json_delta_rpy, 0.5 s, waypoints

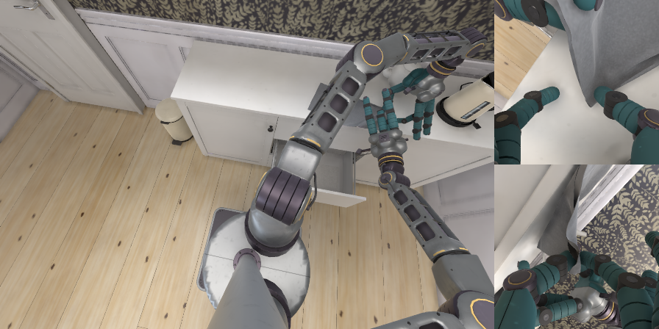R 478 728 949, 2 99 -15, -67 13 73, 0, tips 0 -13 233, 37 124 232, 0 14 235, -37 135 229. L 570 811 893, -8 -14 -99, -63 78 -6, 59, tips 0 45 232, 37 -162 209, 0 -42 235, -37 -163 208. Camera -35 63 1734, -8 36 -93, 98 19 0

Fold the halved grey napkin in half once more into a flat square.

{"right": {"position": {"x": -13.3, "y": 17.6, "z": 14.1}, "rotation": {"roll": -2.9, "pitch": -5.8, "yaw": 1.2}, "thumb": {"thumb_x": 0.0, "thumb_y": 23.4, "thumb_z": -10.9}, "index": {"index_x": 0.0, "index_y": 0.1, "index_z": -0.1}, "middle": {"middle_x": 0.0, "middle_y": -34.7, "middle_z": -16.8}, "ring": {"ring_x": 0.0, "ring_y": 7.5, "ring_z": -4.8}}, "left": {"position": {"x": -0.2, "y": 0.0, "z": -1.1}, "rotation": {"roll": -0.2, "pitch": -0.2, "yaw": 0.0}, "grip": 0.30, "thumb": {"thumb_x": 0.0, "thumb_y": 1.6, "thumb_z": 0.3}, "index": {"index_x": 0.0, "index_y": -3.3, "index_z": -2.9}, "middle": {"middle_x": 0.0, "middle_y": -0.3, "middle_z": 0.1}, "ring": {"ring_x": 0.0, "ring_y": -1.6, "ring_z": -1.2}}}
